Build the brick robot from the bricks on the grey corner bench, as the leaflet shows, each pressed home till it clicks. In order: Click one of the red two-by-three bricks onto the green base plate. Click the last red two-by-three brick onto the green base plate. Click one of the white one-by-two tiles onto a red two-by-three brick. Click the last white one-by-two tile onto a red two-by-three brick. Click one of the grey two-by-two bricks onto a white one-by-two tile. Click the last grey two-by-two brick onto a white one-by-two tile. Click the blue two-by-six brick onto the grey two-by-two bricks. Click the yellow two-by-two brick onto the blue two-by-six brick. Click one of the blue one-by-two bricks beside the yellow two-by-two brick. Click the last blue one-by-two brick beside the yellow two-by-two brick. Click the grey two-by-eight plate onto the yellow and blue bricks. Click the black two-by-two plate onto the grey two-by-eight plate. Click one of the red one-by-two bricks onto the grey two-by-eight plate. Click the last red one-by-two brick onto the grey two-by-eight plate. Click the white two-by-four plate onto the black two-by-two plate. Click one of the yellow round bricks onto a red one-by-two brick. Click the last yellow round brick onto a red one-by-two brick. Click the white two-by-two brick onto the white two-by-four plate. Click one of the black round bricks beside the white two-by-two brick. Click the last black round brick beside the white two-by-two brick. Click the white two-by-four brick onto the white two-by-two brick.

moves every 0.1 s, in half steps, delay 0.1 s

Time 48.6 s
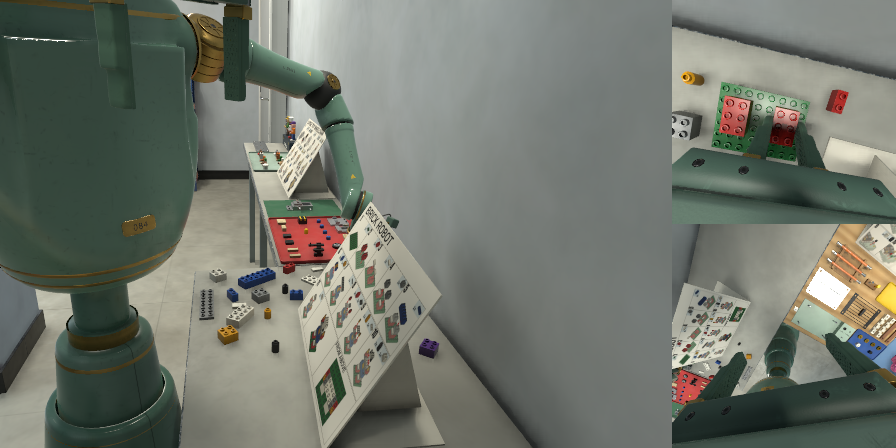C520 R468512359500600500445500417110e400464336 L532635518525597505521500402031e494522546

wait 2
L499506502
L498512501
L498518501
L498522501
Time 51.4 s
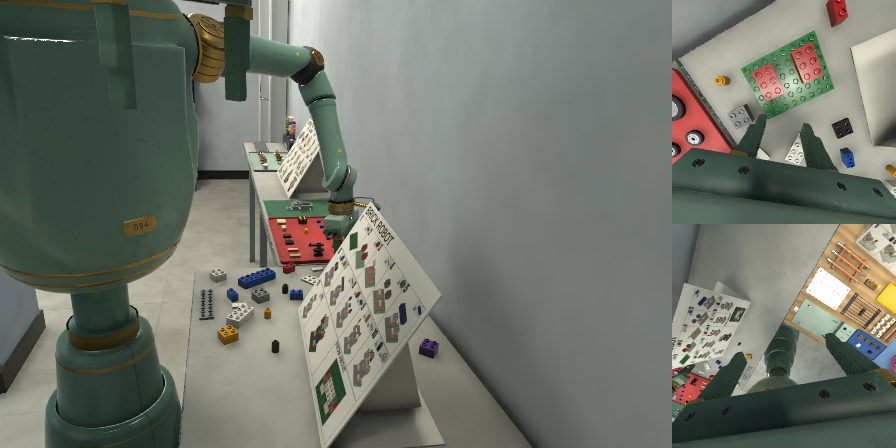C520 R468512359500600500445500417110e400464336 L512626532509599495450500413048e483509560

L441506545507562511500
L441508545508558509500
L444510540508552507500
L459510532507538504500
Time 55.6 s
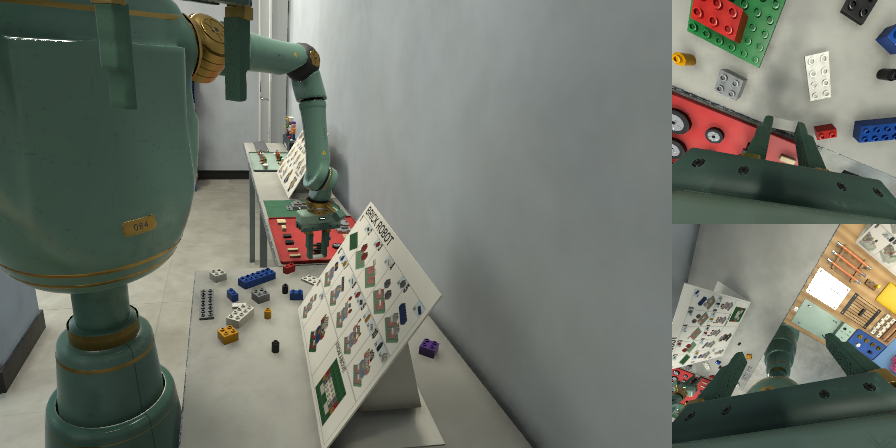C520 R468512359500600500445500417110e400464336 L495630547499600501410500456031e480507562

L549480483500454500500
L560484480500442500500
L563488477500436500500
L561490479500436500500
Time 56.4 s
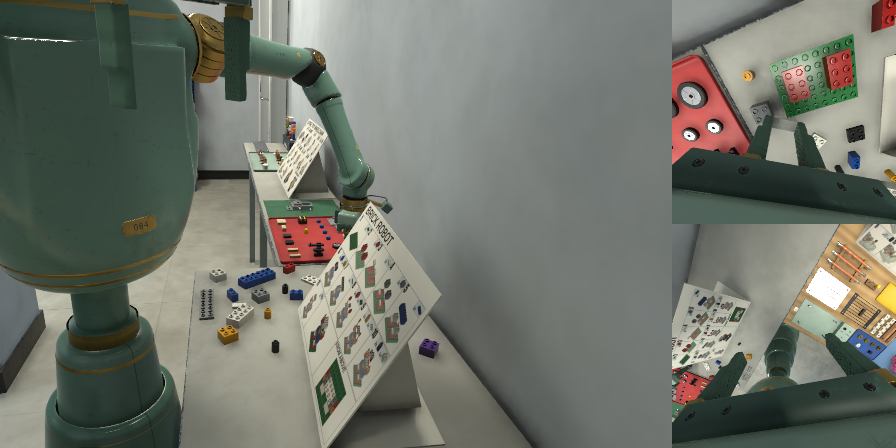C520 R468512359500600500445500417110e400464336 L520625538498600500478499403031e485510558

L556504481500440500500
L551514482500446500500
L534524489501462498500
L518528495501476498500
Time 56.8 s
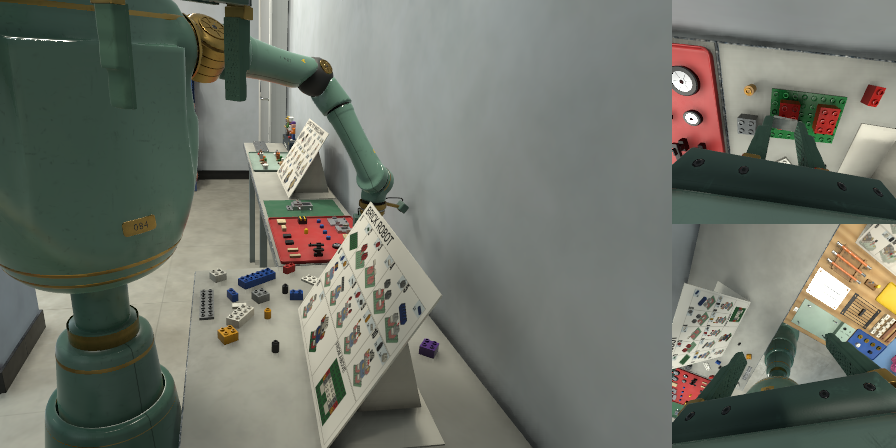C520 R468512359500600500445500417110e400464336 L530627535498600499513500401031e489515554

L504524499
L500514500
hold
L500500500500500500500
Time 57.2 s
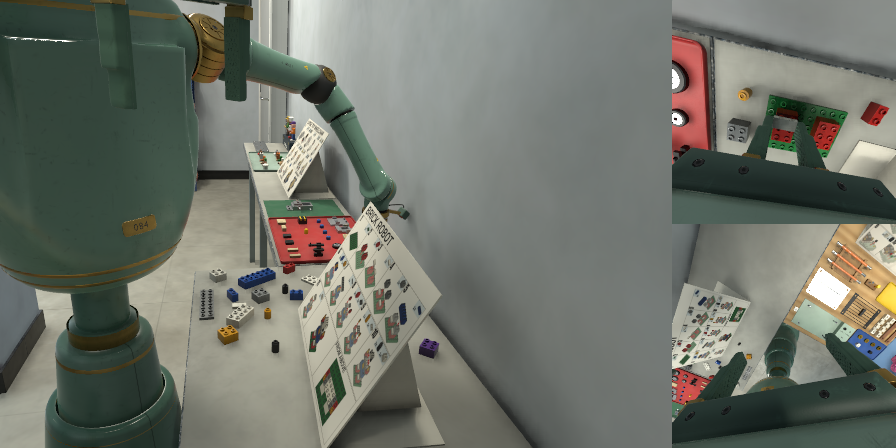C520 R468512359500600500445500417110e400464336 L532631535499600499520500402031e491519550

hold
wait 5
L501506498
L502510494
L499508498
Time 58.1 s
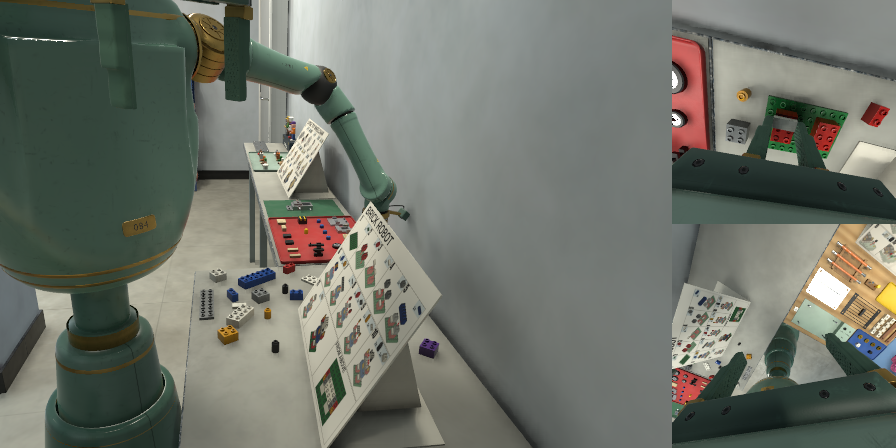C520 R468512359500600500445500417110e400464336 L532633534498600499520500402031e492520550

L496502501
L498500501
L504500501
L506500500
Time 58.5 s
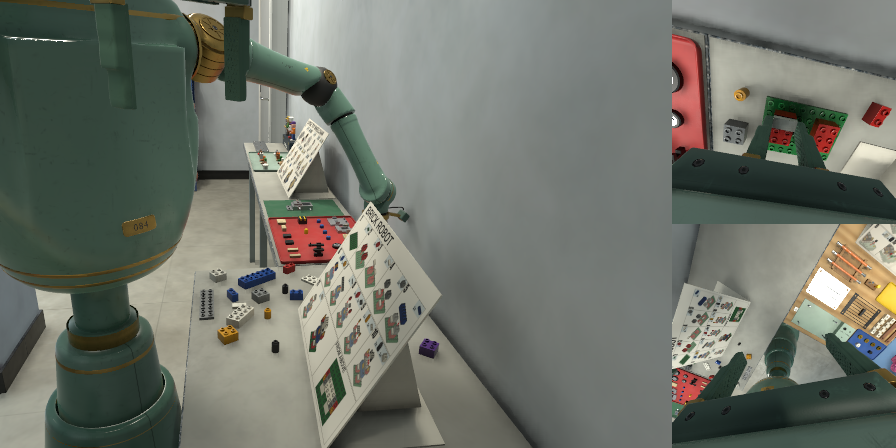C520 R468512359500600500445500417110e400464336 L532633534499600499520500402031e492520549

hold
hold
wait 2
L500504500
L498508499
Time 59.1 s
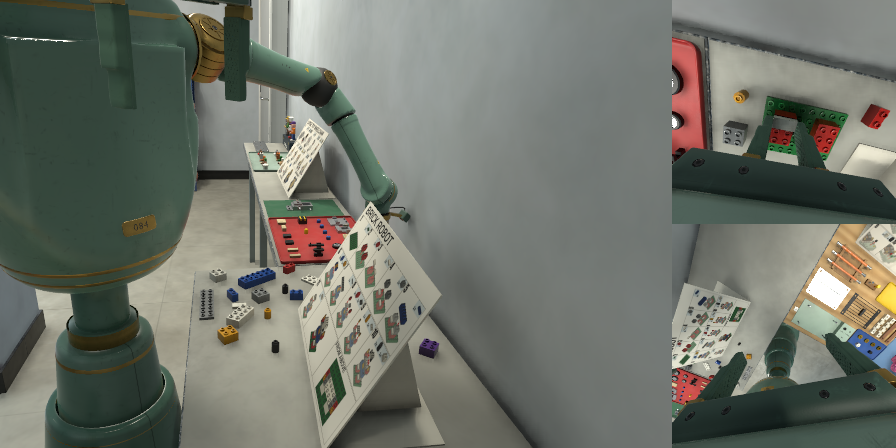C520 R468512359500600500445500417110e400464336 L532633534498600499520500402031e492520549

L498512499
L498512499
L498510499
hold
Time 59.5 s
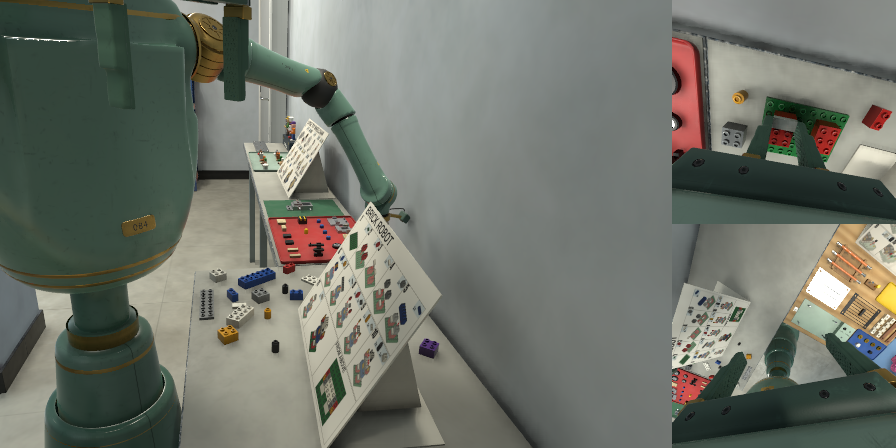C520 R468512359500600500445500417110e400464336 L532634534499600499520500402031e492521549

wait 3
L498506499
L498502499500500500516
L498500499
hold
hold
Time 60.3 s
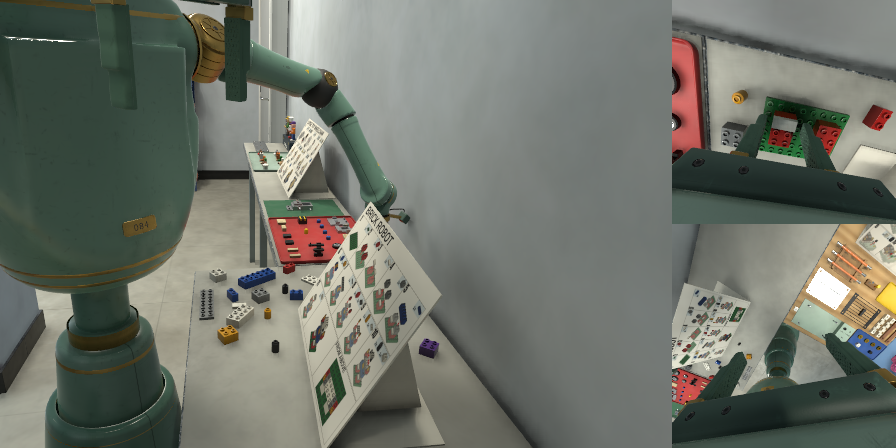C520 R468512359500600500445500417110e400464336 L532634534499600499520500402047e492521549

L498494499
L498480499
L493464496500504500500
L470460483500516500500
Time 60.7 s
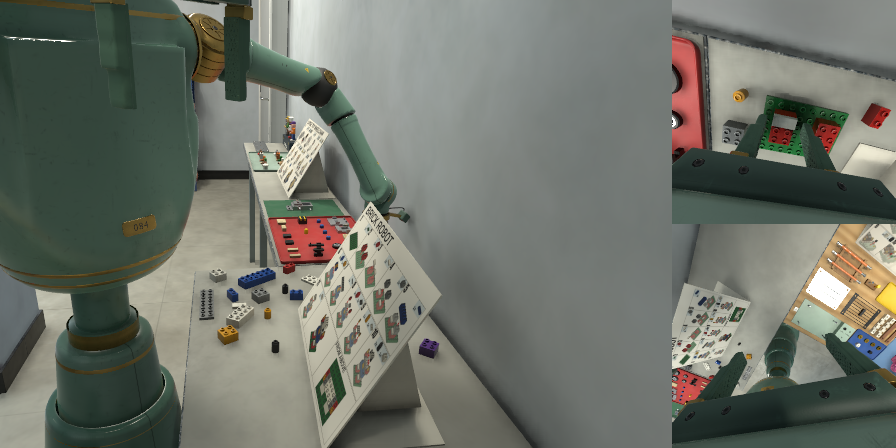C520 R468512359500600500445500417110e400464336 L532632534499600499520500402047e491520550

L440466470499530502500
L418478459499542502500
L407490455500548500500
L402498452500554500500
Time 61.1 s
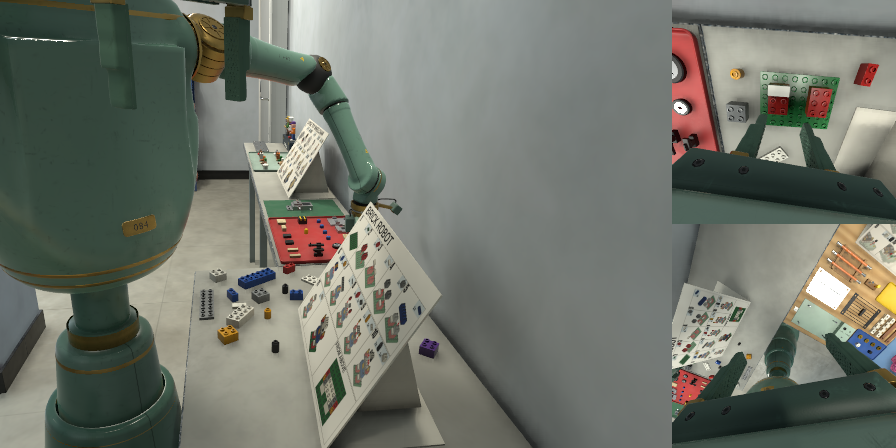C520 R468512359500600500445500417110e400464336 L519625527498600500496500400047e486512556

L402502450499558502500
L402506450499560502500
L402508450499562502500
L402504450498562499500
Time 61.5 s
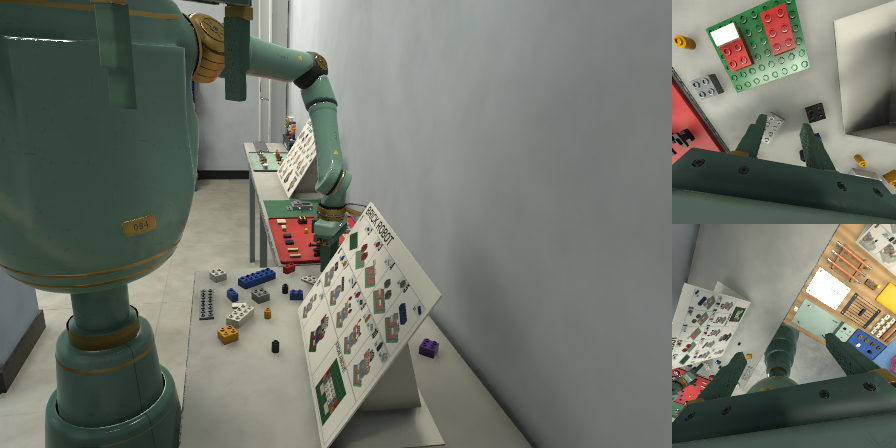C520 R468512359500600500445500417110e400464336 L498626517498600501455500410047e486513557

L404502450500562500500e513520485
L404502450499562502500
L406502451500560500500
L399504453500556500500
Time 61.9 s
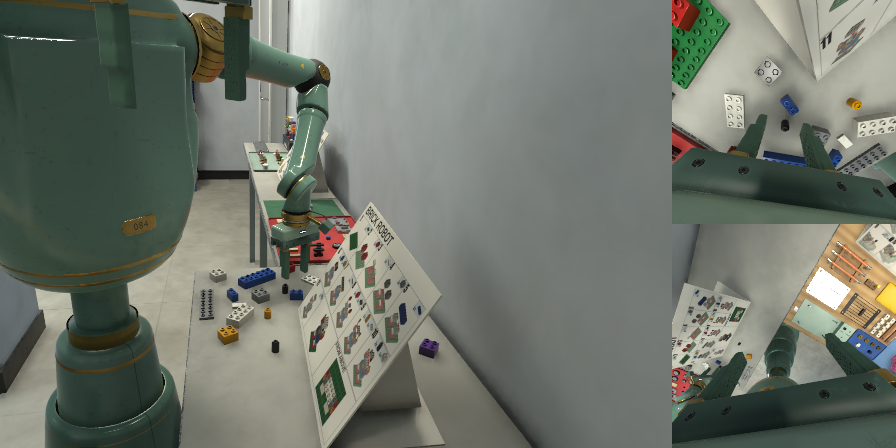C520 R468512359500600500445500417110e400464336 L478626507499600501421499439047e488519553

L402504452500552500500
L411506457499542502500
L424506461499534502500e513558456
L444510471500524500500
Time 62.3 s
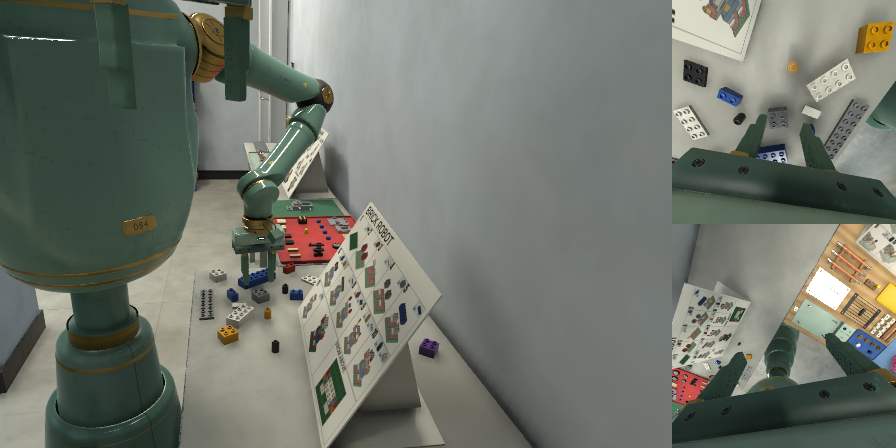C520 R468512359500600500445500417110e400464336 L461627498499600501406500467047e490528548

L464510481500516500500
L481508492
hold
L498500499
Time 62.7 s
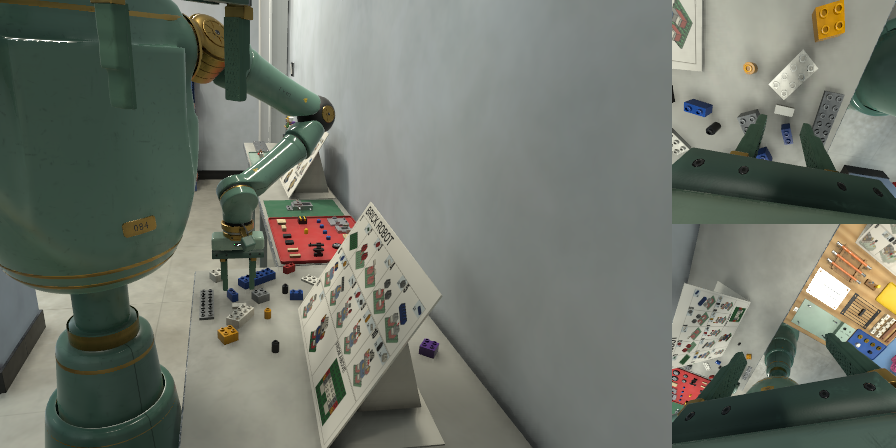C520 R468512359500600500445500417110e400464336 L452629494499600501402499480047e491536541

hold
hold
hold
L502516499
L503532497
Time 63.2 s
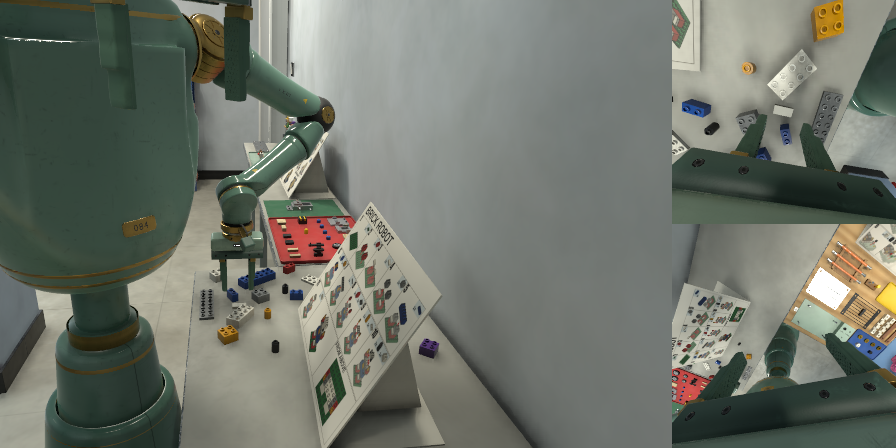C520 R468512359500600500445500417110e400464336 L452630493499600501402499480047e491537541

L501542496
L501542496
L501532498
L500518500
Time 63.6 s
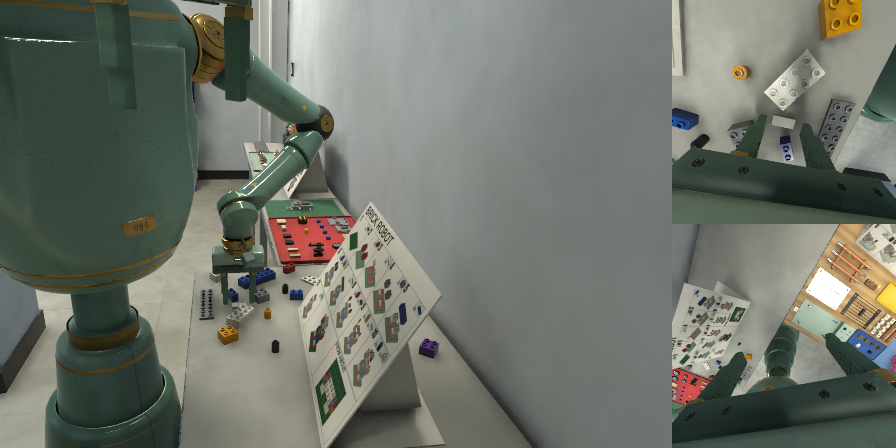C520 R468512359500600500445500417110e400464336 L452639493499600501402499480047e490541538

hold
L500502500
L500500500500500500460
L500500500500500500460
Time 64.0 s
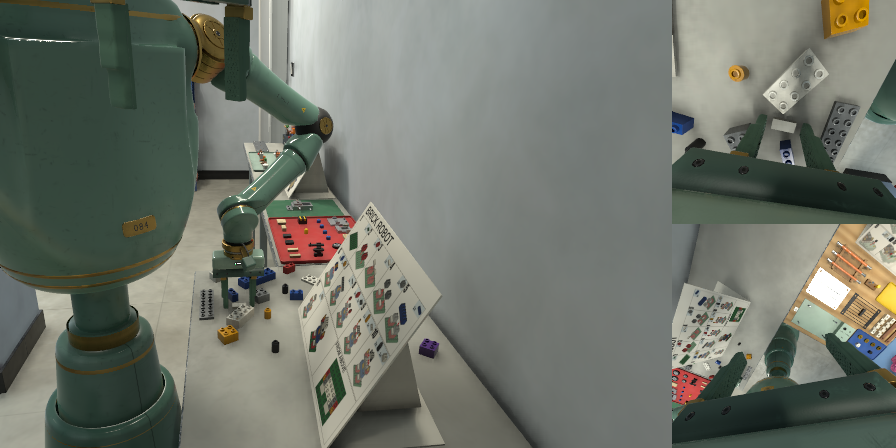C520 R468512359500600500445500417110e400464336 L452640493499600501402499480047e490542537

L498498499500500500460
L500498500500500500490
L500500500500500500490
L500500500500500500490
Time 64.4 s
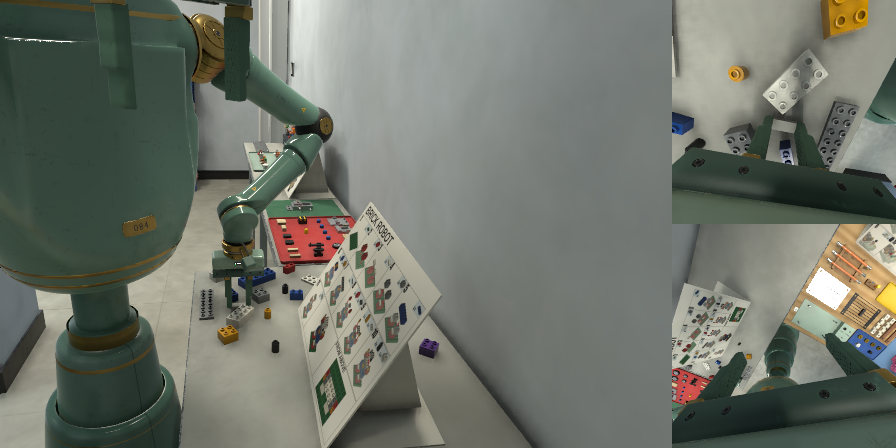C520 R468512359500600500445500417110e400464336 L452640493499600501402499480031e490542537

hold
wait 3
L498484499
L496468499
L496456499
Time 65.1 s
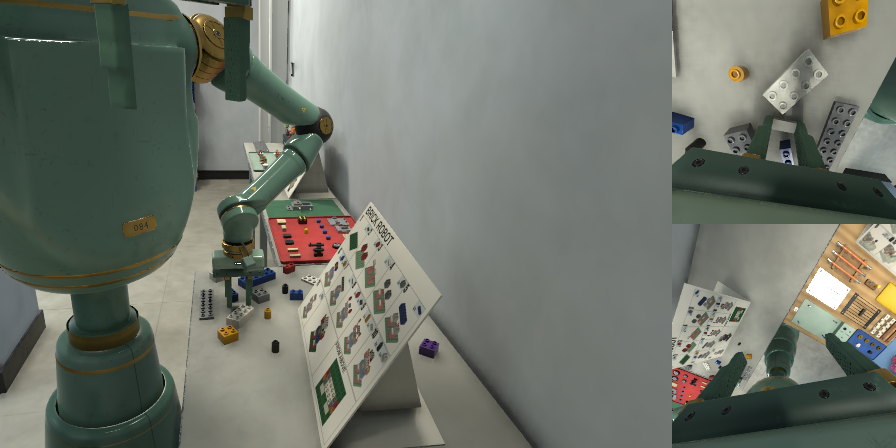C520 R468512359500600500445500417110e400464336 L452639492499600501402499480031e490541538

L498456499
L500472500
L500490500
hold
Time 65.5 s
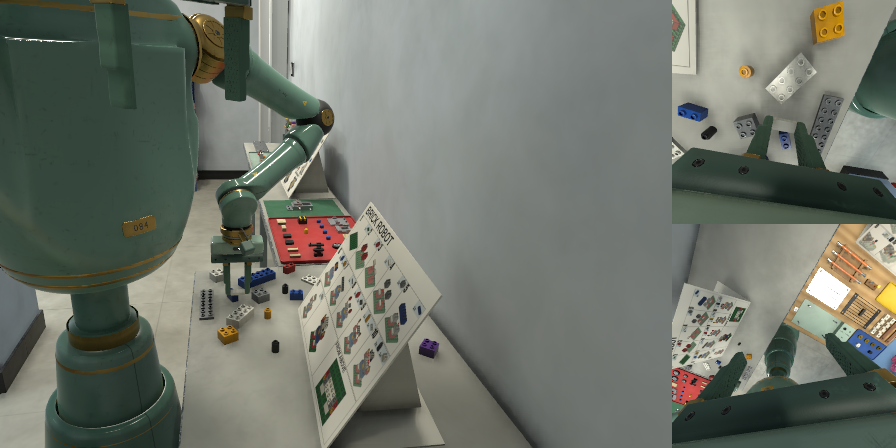C520 R468512359500600500445500417110e400464336 L452631492499600501402499480031e491538541

hold
L515492513500494500500
L532484526500484500500
L555482539500472500500e499438539
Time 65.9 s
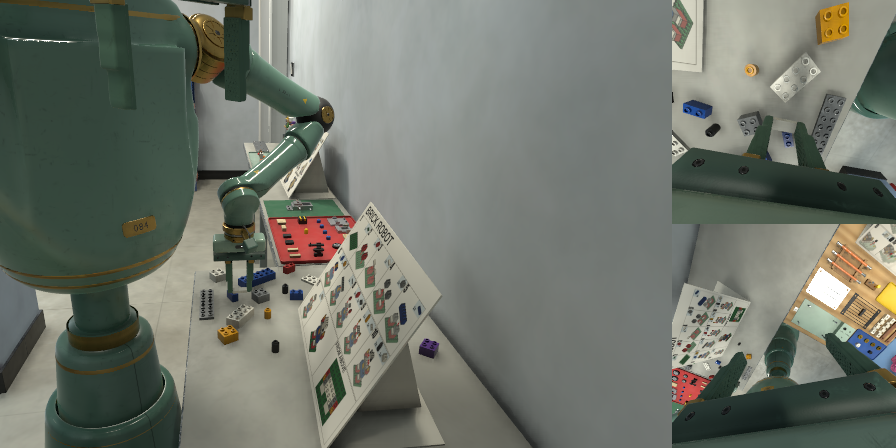C520 R468512359500600500445500417110e400464336 L454629494499600501403499477031e491536542

L573486549500462500500
L587488551500454500500
L593490551500448500500
L596490548501444498500
